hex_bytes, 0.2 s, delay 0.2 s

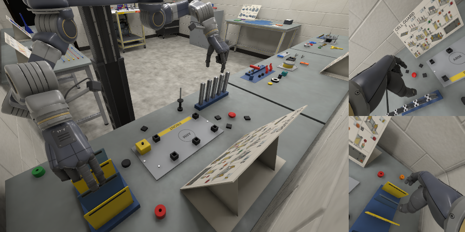R -202 354 225, 0 100 0, 64 0 -77, 68, tips 15 5 124, 24 86 125, 6 89 125, -10 40 66, -22 39 60. L 194 297 740, 0 100 0, -64 0 77, 48, tips 15 -3 125, 15 -89 126, 6 -44 74, -10 -40 67, -22 -39 60. Base. Camera 568, 0 63 78, 100 0 0

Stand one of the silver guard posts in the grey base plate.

7FB7D18E3800800800A6D7FF8448008007C980180079B8018008008008008008007F08E492F800800800B7D8007B77FE800800800800800800800800800800800800800800800
